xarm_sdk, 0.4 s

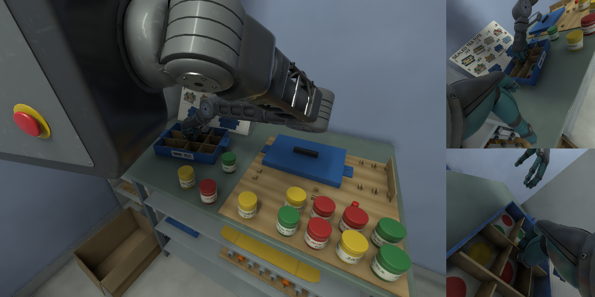R 447 -4 40, 25 8 -96, 3 100 9, 0, tips 14 41 124, 22 53 125, 8 53 125, -10 43 56. L 303 246 114, 0 0 -100, -71 71 0, 96, tips 15 12 123, 21 -106 124, 4 -106 125, -13 -107 122. Base. Camera -242 -350 532, 77 23 -59, 26 -97 -5
right.set_servo_cartesian([446.8, -3.9, 39.9, 174.7, 14.5, 176.8])
right.set_gripper_position(0)
right.move_thumb(14.3, 40.9, 123.5)
right.move_index(21.6, 52.6, 124.6)
right.move_middle(8.5, 53.2, 124.6)
right.move_ring(-10.1, 42.8, 55.9)
left.set_servo_cartesian([303.1, 246.1, 113.8, 179.9, 0.1, -134.9])
left.set_gripper_position(850)
left.move_thumb(15.1, 12.0, 123.1)
left.move_index(21.1, -105.7, 124.2)
left.move_middle(4.0, -106.2, 125.3)
left.move_ring(-12.5, -106.9, 121.5)
base.move(0.0, 0.0, 0.0)

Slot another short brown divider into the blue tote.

right.set_servo_cartesian([446.9, -4.4, 39.6, 175.0, 14.3, 174.8])
right.set_gripper_position(4)
right.move_thumb(16.7, 67.9, 109.8)
right.move_index(20.5, 40.5, 119.3)
right.move_middle(5.4, 41.0, 117.6)
right.move_ring(-10.1, 42.4, 56.2)
left.set_servo_cartesian([303.1, 246.3, 113.7, 179.9, 0.1, -134.9])
